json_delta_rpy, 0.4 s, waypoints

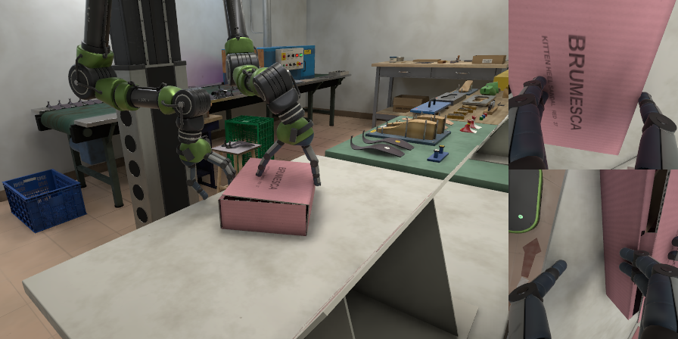R 318 -170 848, 46 19 -87, 80 33 50, 77, tips 0 -48 146, 12 46 146, -12 46 146. L 496 -91 891, -14 -5 -99, 91 38 -15, 126, tips 0 75 145, 12 -74 147, -12 -74 146. Base. Camera 924 -817 1213, -56 76 -34, 81 58 -4

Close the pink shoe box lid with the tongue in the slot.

{"right": {"position": {"x": 0.6, "y": 0.4, "z": 0.0}, "rotation": {"roll": 0.0, "pitch": -0.6, "yaw": 0.0}, "grip": 0.64, "thumb": {"thumb_x": 0.0, "thumb_y": 0.2, "thumb_z": 0.0}, "index": {"index_x": 0.0, "index_y": 4.5, "index_z": 0.0}, "middle": {"middle_x": 0.0, "middle_y": 4.7, "middle_z": -0.6}}, "left": {"position": {"x": -1.2, "y": -0.3, "z": -1.3}, "rotation": {"roll": -0.4, "pitch": 0.6, "yaw": 0.1}, "grip": 0.94, "thumb": {"thumb_x": 0.0, "thumb_y": -4.8, "thumb_z": 2.1}, "index": {"index_x": 0.0, "index_y": 0.6, "index_z": -0.6}, "middle": {"middle_x": 0.0, "middle_y": 0.7, "middle_z": 0.0}}, "base": {"forward": 0.0, "left": 0.1, "turn_left": 0.0}}
